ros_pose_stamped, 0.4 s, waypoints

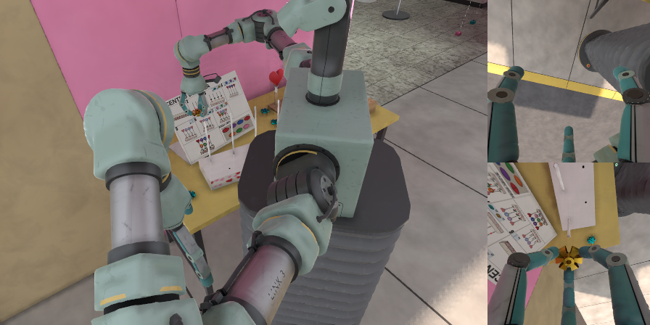R 460 -392 317, 1 1 -100, 6 100 1, 36, tips 0 -26 146, 23 13 146, -22 13 146. L 242 339 545, 0 0 -100, 0 -100 0, 142, tips 0 82 147, 71 -41 147, -71 -41 147. Base. Camera 50 607 988, 18 -73 -66, -98 -20 -4
right_pose: {position: {x: 0.4604, y: -0.3919, z: 0.3175}, orientation: {x: 0.029, y: 1.000, z: 0.003, w: 0.003}}
right_gripper: {position: 0.0361}
right_thumb: {thumb_x: 0.0000, thumb_y: -0.0257, thumb_z: 0.1464}
right_index: {index_x: 0.0229, index_y: 0.0132, index_z: 0.1462}
right_middle: {middle_x: -0.0224, middle_y: 0.0132, middle_z: 0.1463}
left_pose: {position: {x: 0.2416, y: 0.3387, z: 0.5450}, orientation: {x: -1.000, y: -0.001, z: 0.001, w: 0.000}}
left_gripper: {position: 0.1421}
left_thumb: {thumb_x: 0.0000, thumb_y: 0.0820, thumb_z: 0.1466}
left_index: {index_x: 0.0711, index_y: -0.0410, index_z: 0.1465}
left_middle: {middle_x: -0.0711, middle_y: -0.0410, middle_z: 0.1465}
base: {forward: 0.0000, left: 0.0000, turn_left: 0.000}

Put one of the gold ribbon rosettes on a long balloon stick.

right_pose: {position: {x: 0.4403, y: -0.4012, z: 0.2785}, orientation: {x: 0.033, y: 0.999, z: 0.002, w: -0.001}}
right_gripper: {position: 0.0216}
right_thumb: {thumb_x: 0.0000, thumb_y: -0.0214, thumb_z: 0.1451}
right_index: {index_x: 0.0185, index_y: 0.0108, index_z: 0.1441}
right_middle: {middle_x: -0.0169, middle_y: 0.0098, middle_z: 0.1442}
left_pose: {position: {x: 0.2425, y: 0.3387, z: 0.5447}, orientation: {x: -1.000, y: -0.001, z: 0.001, w: 0.001}}
base: {forward: 0.0001, left: 0.0001, turn_left: 0.000}
